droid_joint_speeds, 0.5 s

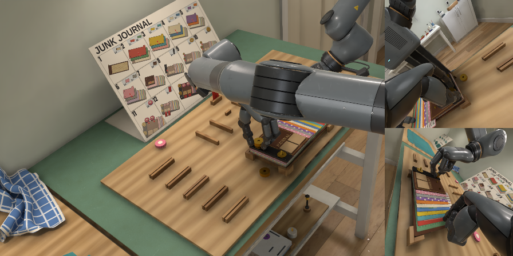R joints 114 70 -121 128 -137 26 -103, 463 -68 847, 13 9 -99, 78 61 16, 0, tips 23 43 81, 24 49 124, 6 43 75, -13 40 67. L joints 96 41 -108 67 -49 101 24, 506 109 870, -1 -1 -100, 98 -19 0, 13, tips 32 -32 123, 25 -65 125, 6 -58 123, -14 -43 56. Torso joints 555. Base. Camera 117 866 1581, 49 -63 -61, -84 -52 -14

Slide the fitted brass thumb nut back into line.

[0.00, -0.01, 0.00, -0.01, 0.01, 0.00, 0.00, 1.00, 0.000, 0.000, 0.000, 0.000, -0.003, -0.001, 0.000, 0.000, 0.000, 0.000, 0.000, 0.000, 0.13, -0.09, -0.01, 0.14, -0.45, 0.07, -0.77, 1.00, -0.002, 0.014, 0.006, 0.000, -0.007, 0.002, 0.000, -0.004, 0.001, 0.000, 0.000, 0.000, 0.000, 0.000, 0.000, 0.002]
